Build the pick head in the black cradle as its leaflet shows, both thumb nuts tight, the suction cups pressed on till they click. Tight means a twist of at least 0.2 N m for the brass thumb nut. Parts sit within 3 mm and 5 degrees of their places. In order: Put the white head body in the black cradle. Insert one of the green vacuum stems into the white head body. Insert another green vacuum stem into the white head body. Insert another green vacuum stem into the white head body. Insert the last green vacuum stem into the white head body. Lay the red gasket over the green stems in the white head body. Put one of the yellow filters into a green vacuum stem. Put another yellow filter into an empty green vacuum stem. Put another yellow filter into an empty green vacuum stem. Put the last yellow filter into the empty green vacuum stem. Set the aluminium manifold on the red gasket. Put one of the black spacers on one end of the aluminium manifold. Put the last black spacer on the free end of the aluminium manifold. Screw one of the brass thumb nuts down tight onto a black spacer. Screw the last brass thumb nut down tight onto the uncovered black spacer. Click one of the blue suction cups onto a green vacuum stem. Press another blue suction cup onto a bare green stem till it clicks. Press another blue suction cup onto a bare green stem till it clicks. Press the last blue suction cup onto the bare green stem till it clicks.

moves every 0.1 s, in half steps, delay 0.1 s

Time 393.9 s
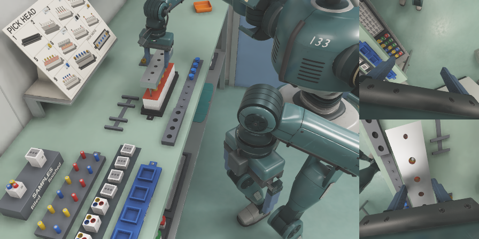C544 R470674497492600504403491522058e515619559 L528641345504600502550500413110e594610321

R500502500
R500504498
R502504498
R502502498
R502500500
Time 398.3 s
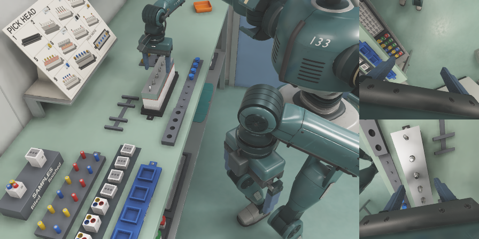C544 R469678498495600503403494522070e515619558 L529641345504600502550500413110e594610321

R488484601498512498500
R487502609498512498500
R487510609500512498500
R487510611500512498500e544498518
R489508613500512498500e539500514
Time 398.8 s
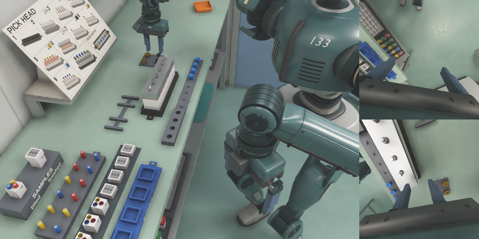C544 R466675525497600502406497533038e528617566 L529641345504600502550500413110e594610321

R489512609500512498500e533500511
R489522595500512498500
R489534575500510498500
R494550546
R500564520
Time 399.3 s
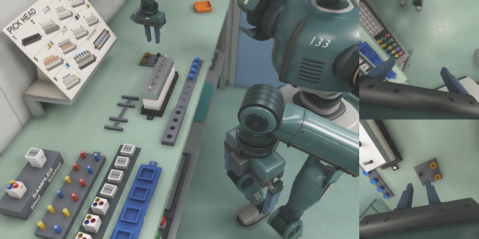C544 R463680548499600502409499541030e535616568 L529641345504600502550500413110e594610321

R502568504
R500566500
R500560500
R500548500
R500526502
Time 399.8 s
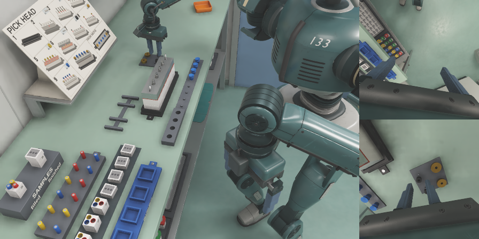C544 R463699551500600502409499542030e533616567 L529641345504600502550500413110e594610321

hold
R500500500
hold
R500502500
R502514500
R502526500
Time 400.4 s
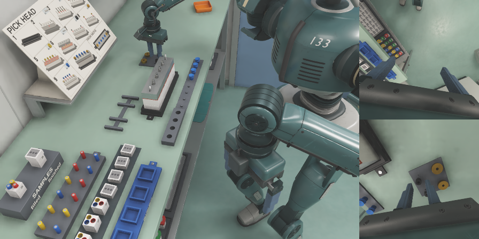C544 R463701551499600502409499542030e532616567 L529641345504600502550500413110e594610321

R502528500498502500500
R502522500
R502512502500500500500
R500502500
hold
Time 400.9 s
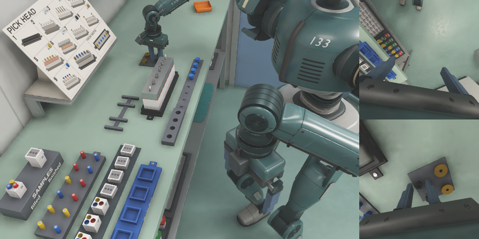C544 R464706551499600501409499542030e530617566 L529641345504600502550500413110e594610321

R500500500500500500477
R500500500
hold
hold
hold
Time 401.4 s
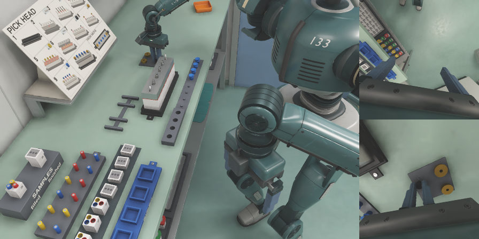C544 R464706551499600501409499542014e530617566 L529641345504600502550500413110e594610321

hold
R500494500e506508505
R502470498
R505444492
R515426473500494500500
R525420452500490500500
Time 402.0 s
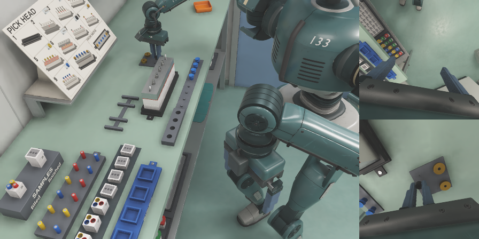C544 R464700551499600501409499542014e533617567 L529641345504600502550500413110e594609321

R528422436500486500500
R529426427500484498500
R534432421500484498500
R536440423500486498500e498504500
R533446433498486500500e494506497
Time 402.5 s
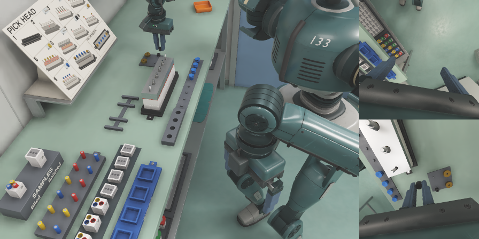C544 R470682536499600502405498532014e538615569 L529641345504600502550500413110e594609321

R523458446498488500500e488510497
R514480463e488504497
R504500480500498498500
R501506492
hold
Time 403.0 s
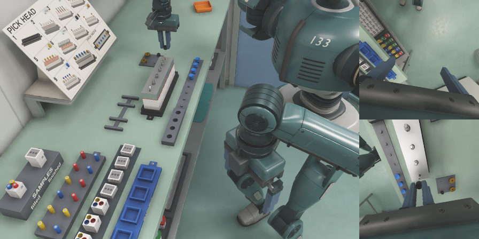C544 R477672522499600501403499523014e536617568 L529641345504600502550500413110e594609321

hold
hold
R498506500498500498500
R498510498
R496512498498500496500
R496512500
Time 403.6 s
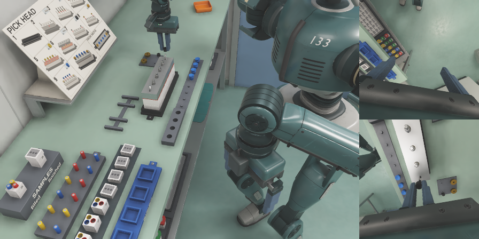C544 R477673521500600501403500523014e535617568 L529641345504600502550500413110e594609321

R498510500498500496500
R498510500
R498510500
R498510500
R500510500
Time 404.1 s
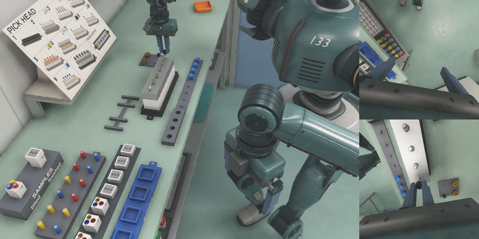C544 R476676521503600500403503523014e534616568 L529641345504600502550500413110e594609321

R500510500
R500510502
R500510502
R500510500
R498510498
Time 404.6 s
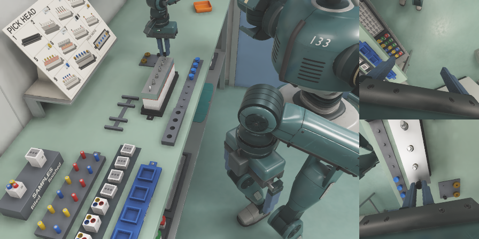C544 R476679521503600500403503523014e534616568 L529641345504600502550500413110e594609321

R498510498502500502500
R498510500502500504500
R498510500501500506500
R498510500501500506500
R500512500
